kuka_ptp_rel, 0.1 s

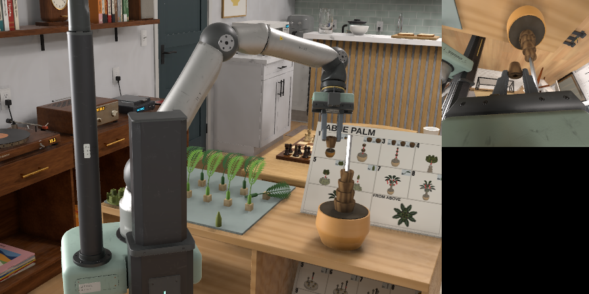R joints 74 27 -9 79 -21 91 -57, 35 -509 294, -45 21 -87, -40 -92 -1, 28. Torso joints 516. Base. Camera -1272 202 686, 92 -28 -28, -28 -96 2

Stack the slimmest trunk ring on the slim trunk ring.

PTP_REL {A1 0.71, A2 -0.10, A3 0.02, A4 -2.48, A5 -0.89, A6 0.67, A7 -3.89}
GRIP(0.0)
